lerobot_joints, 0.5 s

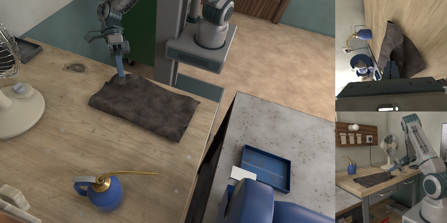R joints 110 35 -30 108 -96 -74 134, -154 -504 59, 52 -67 -54, -33 42 -84, 2. Torso joints 330. Camera 162 -979 590, -16 59 -79, 93 36 8
{"j1.pos": 109.8, "j2.pos": 35.2, "j3.pos": -29.8, "j4.pos": 108.5, "j5.pos": -95.7, "j6.pos": -74.0, "j7.pos": 133.7, "grip.pos": 2, "t1.pos": 330.0}

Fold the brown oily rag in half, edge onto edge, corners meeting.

{"j1.pos": 111.8, "j2.pos": 36.0, "j3.pos": -32.5, "j4.pos": 109.1, "j5.pos": -99.8, "j6.pos": -74.8, "j7.pos": 132.2, "grip.pos": 0, "t1.pos": 330.0}
